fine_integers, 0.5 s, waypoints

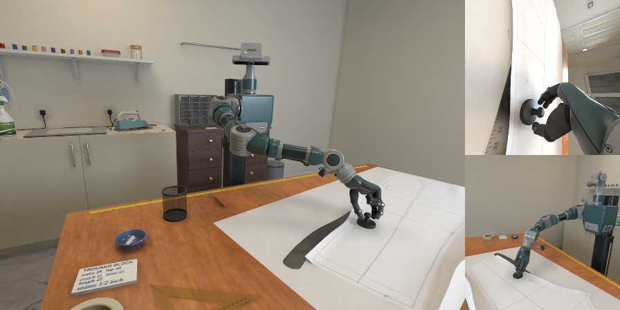R 727 81 796, 50 -14 -86, 27 96 0, 37, tips 15 19 124, 24 72 125, 7 72 125, -10 41 60, -21 39 55. Camera 1180 -672 1182, -86 45 -25, 46 89 3
72709,8118,79626,3515,25803,-953,3750,1502,1932,12390,2379,7182,12500,654,7180,12496,-983,4141,6042,-2139,3940,5523

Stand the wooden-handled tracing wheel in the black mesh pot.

72036,7905,82126,3318,25816,-938,3872,1510,2057,12391,2377,7290,12501,651,7283,12498,-983,4041,6542,-2164,3936,5889
